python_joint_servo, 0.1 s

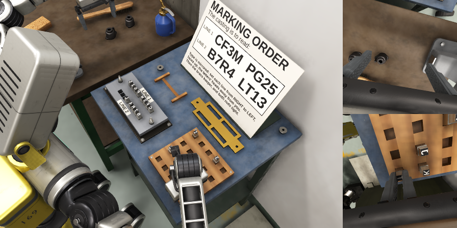R joints 135 91 -122 138 -81 99 -29, 271 -324 30, 0 0 -100, 97 -23 0, 12. L joints 121 43 -109 66 -70 102 -82, 518 323 164, 0 0 -100, -97 23 0, 110. Torso joints 355. Base. Camera 52 -487 912, 38 37 -85, 67 -74 -2
right.servo_j([2.362, 1.586, -2.136, 2.402, -1.408, 1.735, -0.501])
right.gripper.move(0.012)
left.servo_j([2.120, 0.743, -1.895, 1.152, -1.229, 1.786, -1.427])
left.gripper.move(0.110)
torso.move(0.355)
base.move(0.000, 0.000, 0.000)

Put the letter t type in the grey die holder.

right.servo_j([2.373, 1.581, -2.120, 2.398, -1.387, 1.751, -0.498])
right.gripper.move(0.000)
